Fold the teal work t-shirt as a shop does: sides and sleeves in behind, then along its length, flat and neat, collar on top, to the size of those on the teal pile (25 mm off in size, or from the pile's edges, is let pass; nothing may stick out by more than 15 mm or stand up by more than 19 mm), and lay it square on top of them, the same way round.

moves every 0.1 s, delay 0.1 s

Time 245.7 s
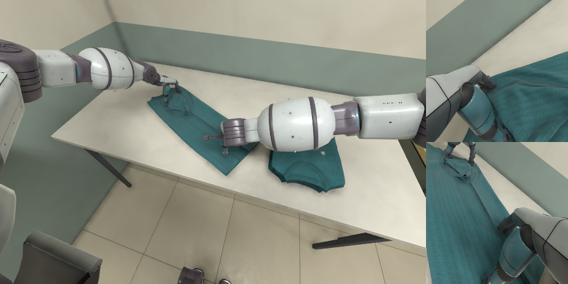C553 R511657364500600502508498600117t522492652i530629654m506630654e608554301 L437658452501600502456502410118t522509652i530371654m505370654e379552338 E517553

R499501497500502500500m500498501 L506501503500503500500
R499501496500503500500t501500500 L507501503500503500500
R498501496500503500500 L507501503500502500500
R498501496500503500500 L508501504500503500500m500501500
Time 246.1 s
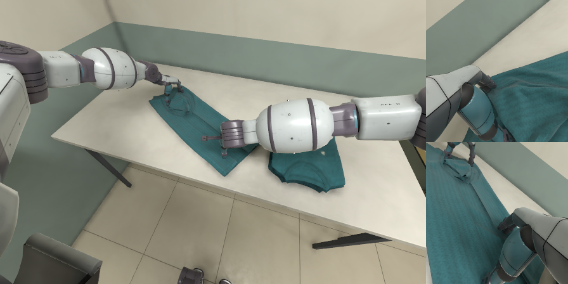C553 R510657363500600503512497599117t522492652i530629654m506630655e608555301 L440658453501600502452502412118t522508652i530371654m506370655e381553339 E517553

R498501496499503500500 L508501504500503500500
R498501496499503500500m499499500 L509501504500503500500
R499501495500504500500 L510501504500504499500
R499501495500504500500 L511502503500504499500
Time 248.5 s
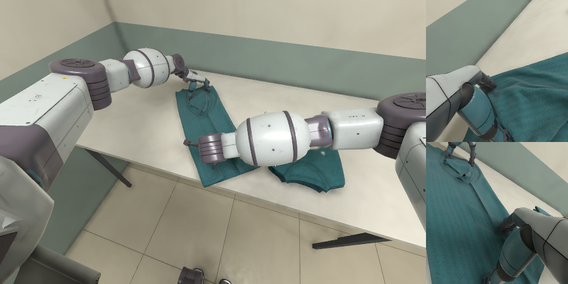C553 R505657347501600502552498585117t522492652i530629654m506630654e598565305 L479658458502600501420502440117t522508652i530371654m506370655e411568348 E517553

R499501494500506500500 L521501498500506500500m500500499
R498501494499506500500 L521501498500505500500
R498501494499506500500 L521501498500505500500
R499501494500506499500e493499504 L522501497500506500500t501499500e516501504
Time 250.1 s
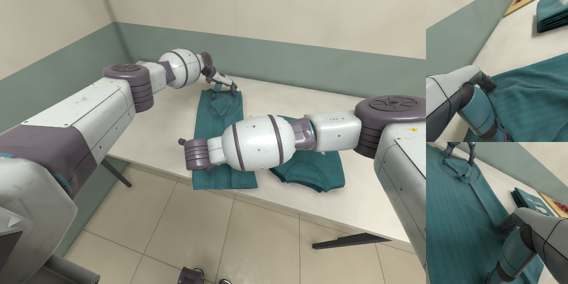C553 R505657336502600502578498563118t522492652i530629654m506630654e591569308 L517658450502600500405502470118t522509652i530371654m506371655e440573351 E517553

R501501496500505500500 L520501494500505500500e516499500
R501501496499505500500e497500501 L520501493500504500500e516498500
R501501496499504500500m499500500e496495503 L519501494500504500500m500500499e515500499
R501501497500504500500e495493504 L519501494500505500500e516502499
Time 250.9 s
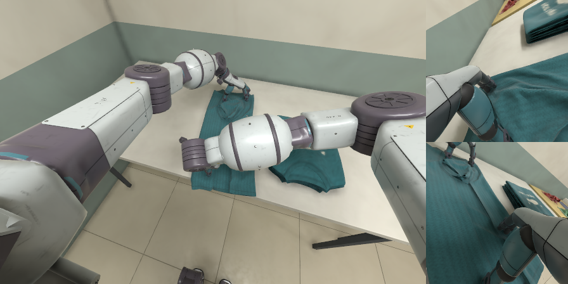C553 R506657333501600502585498552118t522491652i530629654m506630655e589568309 L533658444501600500401501483118t522509652i530371654m506371654e453573350 E517553

R502501498499504500500 L516501494500503499500
R502501498500504500500e498499501 L515502494500503500500
R502501498500503500500e496493503 L514501495500503500500
R502501498500503500500m499499500e496491504 L513502495500503500500
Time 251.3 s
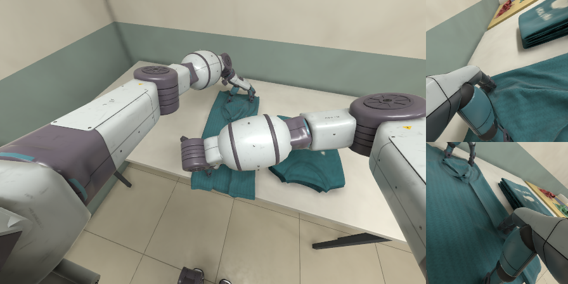C553 R507657331502600501588498547118t522491652i530629654m506630655e588567310 L540658442502600500401502488118t522509652i530371654m506371655e459573349 E517553

R502501499500503500500e496491504 L513502495500503500500m500499500
R502501499500502500500 L511501495500503500500
R502501499499502500500 L510501496m499499500
R501501499499502500500 L510502496500502500500t501499500
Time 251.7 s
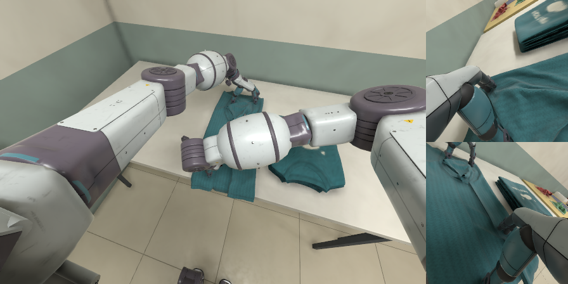C553 R507657331502600501590498544118t523491651i530629654m506630655e587565311 L544658439502600500400502492118t522509652i530371654m506370655e464573348 E517553

R501501499500502500500m500500499 L508502497
L504501499
L501501500
Lt500499501
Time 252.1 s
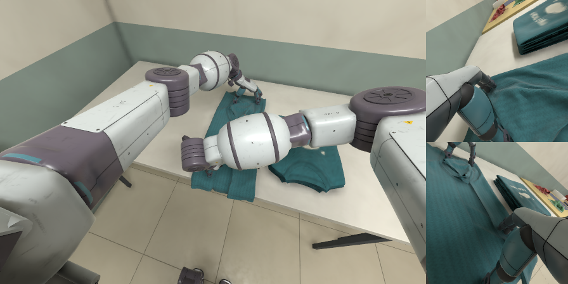C553 R507657330502600501590498543118t523491651i530629654m506630654e587565310 L547658438502600501400502494118t522508652i530371654m505370655e466573348 E517553

Lt500498501
Rm500500501 Lm501500499
Lt501499500
hold
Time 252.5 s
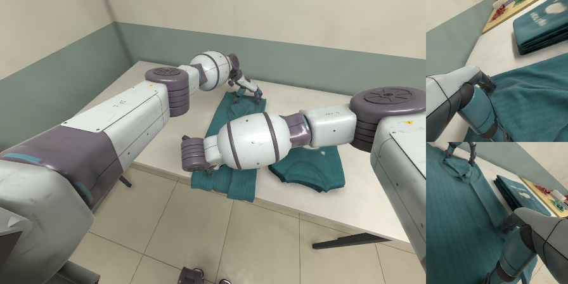C553 R507657330502600501590498543118t523491651i530629654m506630654e587565310 L547658438502600500400502494117t522508652i530371654m506370654e466573348 E517553

hold
Lm500501501
hold
hold
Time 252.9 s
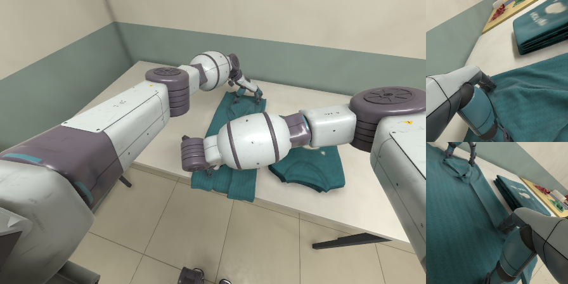C553 R507657330502600501590498543118t523491651i530629654m506630655e587565310 L547658438501600500400501494117t522508652i530371654m506370654e466573348 E517553

hold
hold
hold
hold
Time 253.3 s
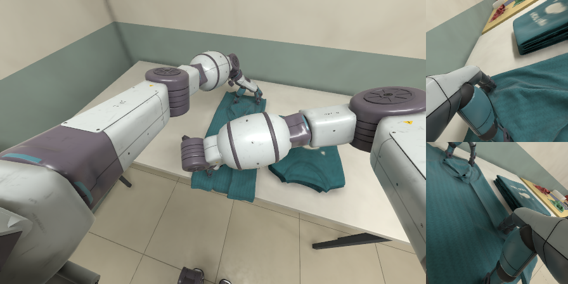C553 R507657330502600501590498543118t523491651i530629654m506630655e587565310 L547658438502600500400502494117t522508652i530371654m506370654e466573348 E517553

hold
hold
hold
Lt500500499
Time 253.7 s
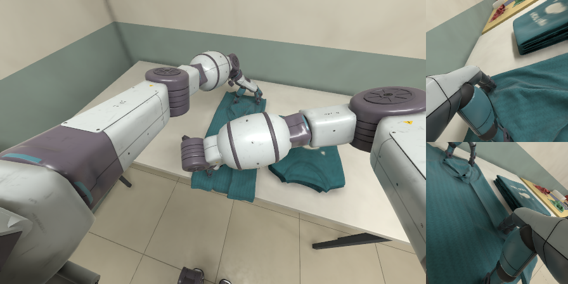C553 R507657330502600501590498543118t523491651i530629654m506630655e587565310 L547658438502600500400502494117t522508652i530371654m506370654e466573348 E517553

hold
Rt500501500
Lm499501500
hold
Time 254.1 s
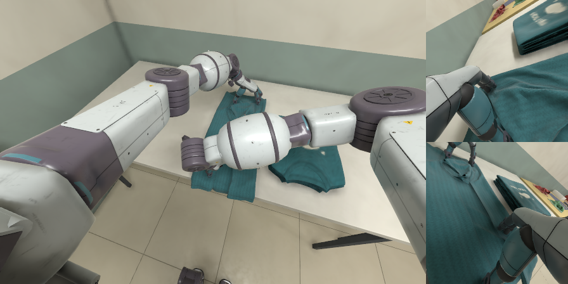C553 R507657330502600501590498543118t523491651i530629654m506630655e587565310 L547658438502600501400502494118t522509651i530371654m506370654e466574348 E517553

hold
hold
hold
hold
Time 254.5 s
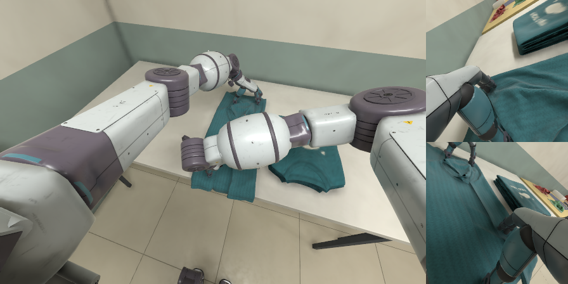C553 R507657330502600501590498543118t523491651i530629654m506630655e587565310 L547658438502600500400502494118t522509651i530371654m505371654e466574348 E517553

Rm500500499 Lm501500500
hold
hold
hold
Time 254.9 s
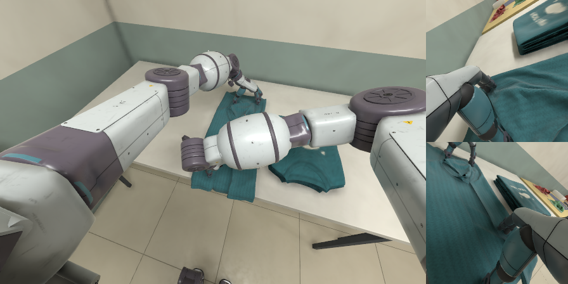C553 R507657330502600501590498543118t523491651i530629654m506630654e587565310 L547658438502600500400502494118t522509651i530371654m506370654e465574348 E517553

hold
Rm500500501 Lm500500501
hold
hold
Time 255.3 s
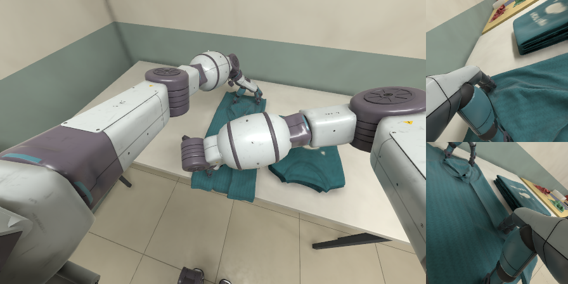C553 R507657330502600501590498543118t523491651i530629654m506630654e587565310 L547658438502600501400502494118t522509651i530371654m506370655e465574348 E517553

hold
hold
hold
Lm500500499
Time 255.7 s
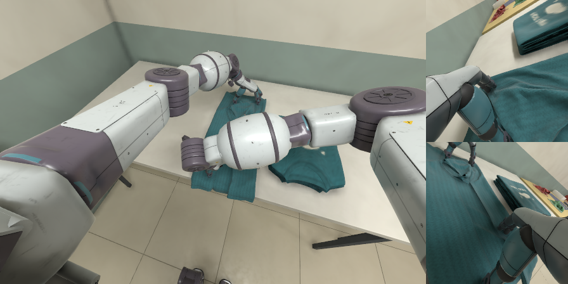C553 R507657330502600501590498543118t523491651i530629654m506630654e587565310 L547658438502600501400502494118t522509651i530371654m506370655e465574348 E517553

hold
hold
hold
hold
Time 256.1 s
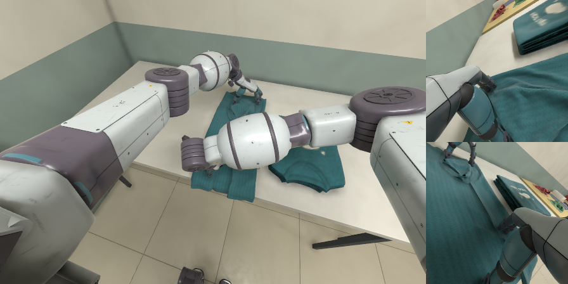C553 R507657330502600501590498543118t523491651i530629654m506630655e587565310 L547658438502600500400502494118t522509651i530371654m506370654e465574348 E517553

hold
hold
hold
Lm500501501
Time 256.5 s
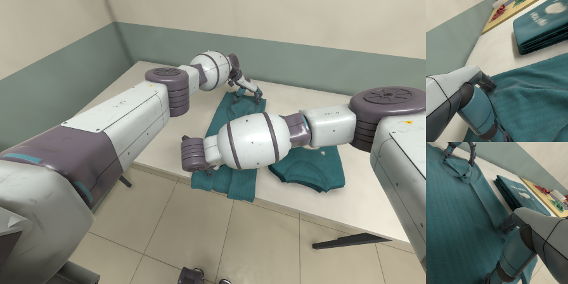C553 R507657330502600501590498543118t523491651i530629654m506630655e587565310 L547658438502600500400502494118t522509651i530371654m506370654e466574348 E517553

hold
hold
hold
hold
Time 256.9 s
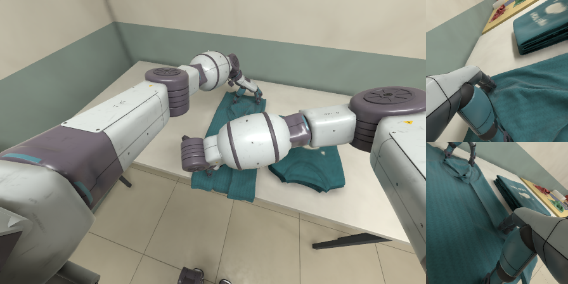C553 R507657330502600501590498543118t523491651i530629654m506630655e587565310 L547658438502600501400502494118t522509651i530371654m506371655e465574348 E517553

hold
hold
hold
hold
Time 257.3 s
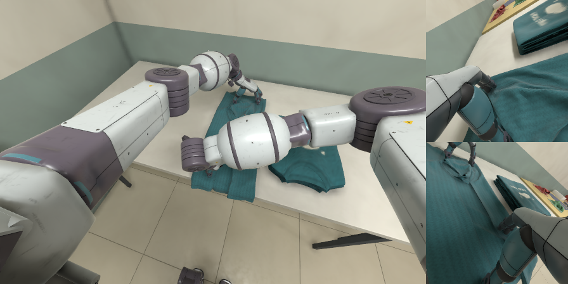C553 R507657330502600501590498543118t523491651i530629654m506630655e587565310 L547658438502600501400502494118t522509651i530371654m506371655e465574348 E517553

hold
hold
hold
Lm500500499
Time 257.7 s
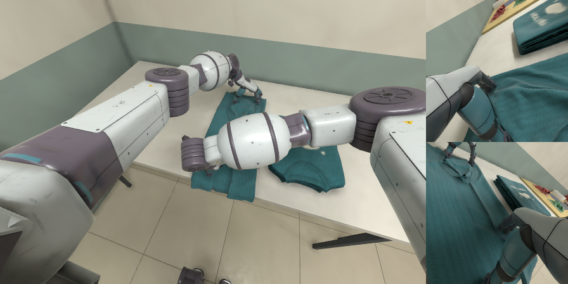C553 R507657330502600501590498543118t523491651i530629654m506630655e587565310 L547658438502600501400502494118t522509651i530371654m506371655e465574348 E517553

hold
Lt501499501
hold
hold
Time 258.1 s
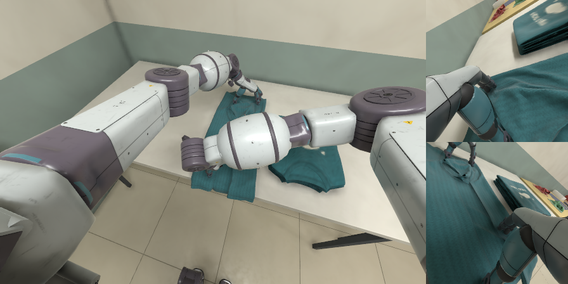C553 R507657330502600501590498543118t523491651i530629654m506630655e587565310 L547658438502600500400502494118t522509652i530371654m506370654e465574348 E517553

Lm500501501
hold
hold
hold
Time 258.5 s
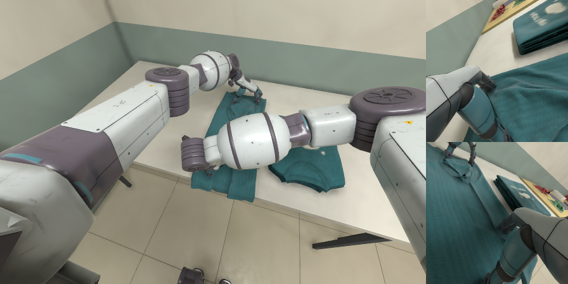C553 R507657330502600501590498543118t523491651i530629654m506630655e587565310 L547658438502600500400502494117t523508652i530371654m506370654e466573348 E517553

hold
hold
hold
hold
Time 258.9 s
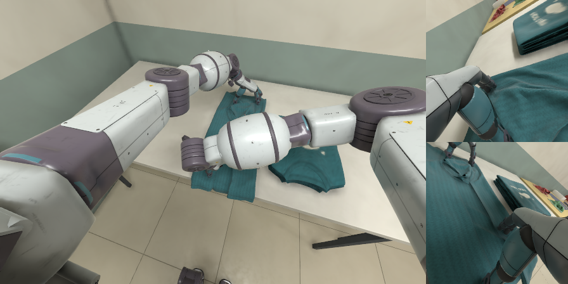C553 R507657330502600501590498543118t523491651i530629654m506630655e587565310 L547658438502600501400502494117t523508652i530371654m506370655e466573348 E517553

hold
hold
hold
hold
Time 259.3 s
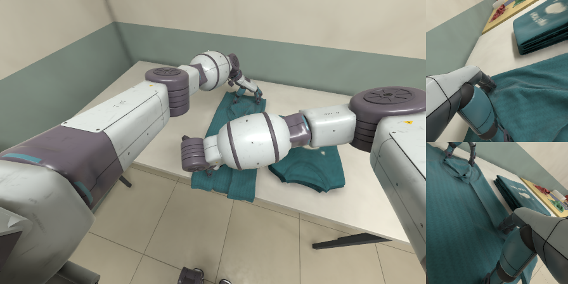C553 R507657330502600501590498543118t523491651i530629654m506630655e587565310 L547658438502600501400502494117t523508652i530371654m506370655e466573348 E517553

hold
hold
hold
hold
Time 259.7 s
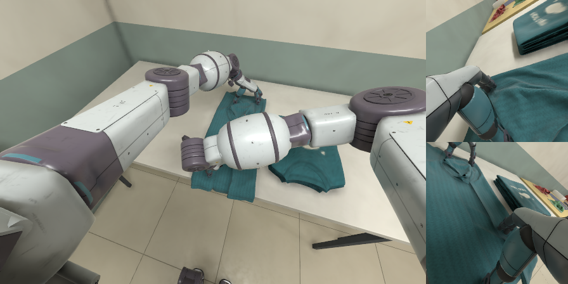C553 R507657330502600501590498543118t523491651i530629654m506630655e587565310 L547658438502600501400502494117t523508652i530371654m506370655e466573348 E517553

hold
hold
hold
hold
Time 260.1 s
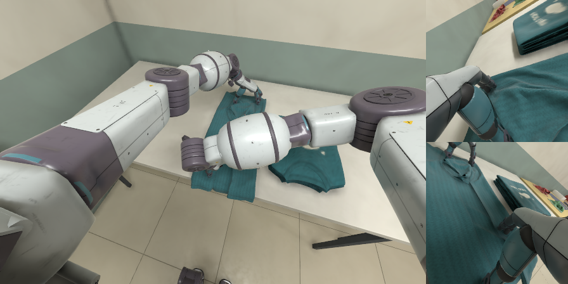C553 R507657330502600501590498543118t523491651i530629654m506630655e587565310 L547658438502600501400502494117t523508652i530371654m506370655e466573348 E517553

hold
hold
hold
hold
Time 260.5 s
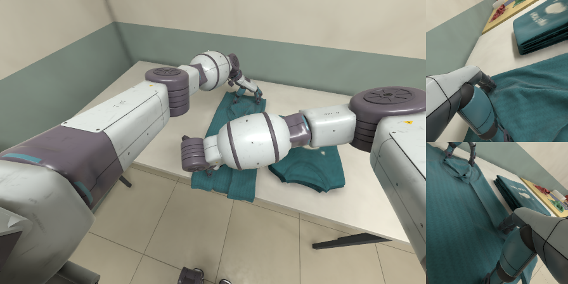C553 R507657330502600501590498543118t523491651i530629654m506630655e587565310 L547658438502600501400502494117t523508652i530371654m506370655e466573348 E517553

hold
hold
hold
hold
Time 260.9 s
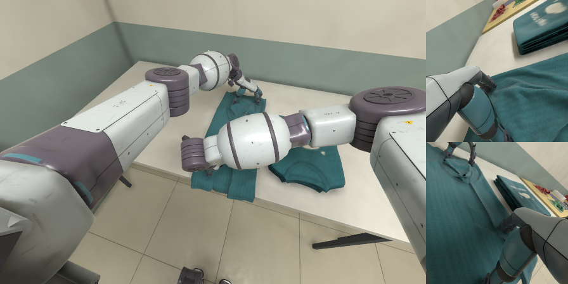C553 R507657330502600501590498543118t523491651i530629654m506630655e587565310 L547658438502600501400502494117t523508652i530371654m506370655e466573348 E517553

hold
hold
hold
hold
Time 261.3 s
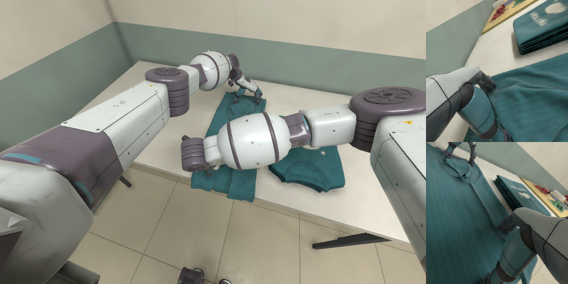C553 R507657330502600501590498543118t523491651i530629654m506630655e587565310 L547658438502600501400502494117t523508652i530371654m506370655e466573348 E517553

hold
hold
Rt499501500
Rm499500500
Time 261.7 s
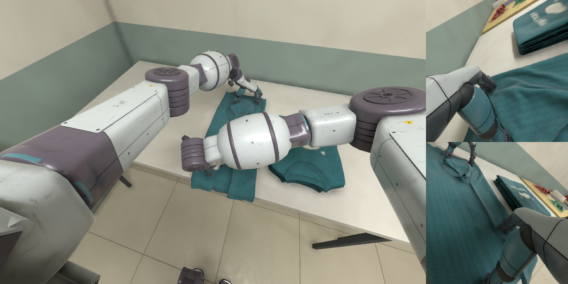C553 R507657330502600501590498543118t522491651i530629654m506630655e587565310 L547658438502600501400502494117t523508652i530371654m506370655e466573348 E517553

hold
hold
hold
hold
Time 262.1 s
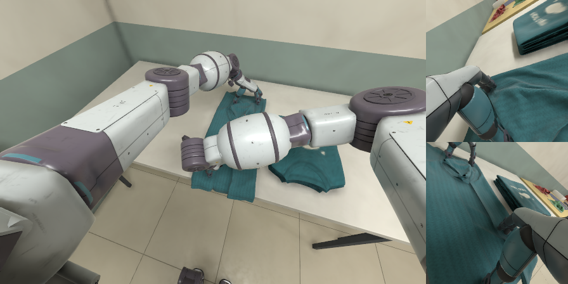C553 R507657330502600501590498543118t522491651i530629654m505630654e587565310 L547658438502600500400502494117t523508652i530371654m506370655e466573348 E517553

hold
Rm501500500
Rt500501501
hold
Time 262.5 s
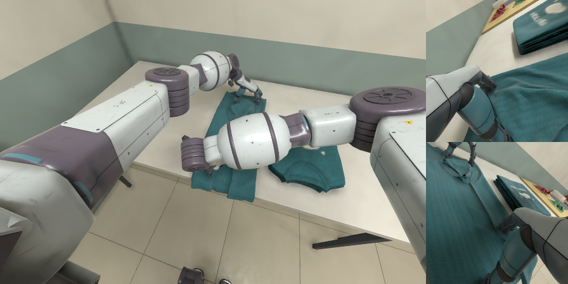C553 R507657330502600501590498543118t522491651i530629654m506630654e587565310 L547658438502600500400502494117t523508652i530371654m506370655e466573348 E517553

hold
hold
hold
hold
